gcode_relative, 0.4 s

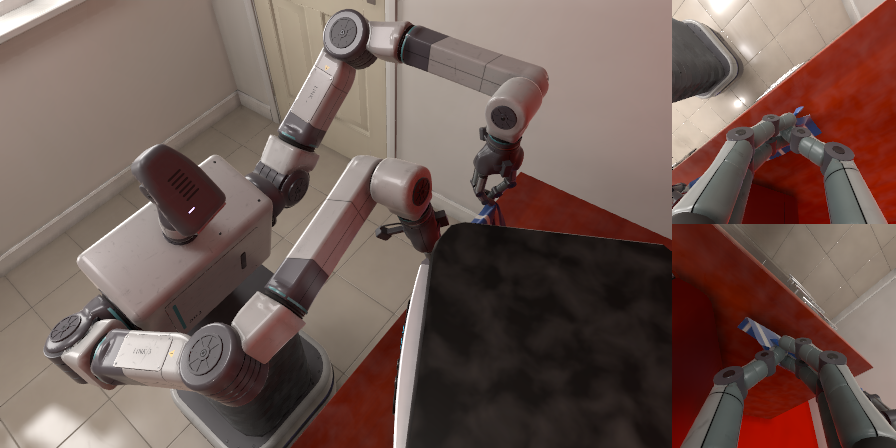R 505 297 1072, 18 25 -95, -69 72 5, 0, tips 0 -7 146, 12 3 147, -12 2 147. L 509 487 1071, -1 -2 -100, 65 76 -3, 0, tips 0 3 143, 12 5 144, -12 3 145. Camera 763 -191 1868, -46 42 -78, 75 65 -9

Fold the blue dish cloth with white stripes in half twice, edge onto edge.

T1 G91 G1 X-0.5 Y5.5 Z28.0 A2.3 B-1.9 C0.0 S0.0
T2 G91 G1 X3.2 Y12.3 Z65.0 A0.0 B0.0 C0.0 S0.5
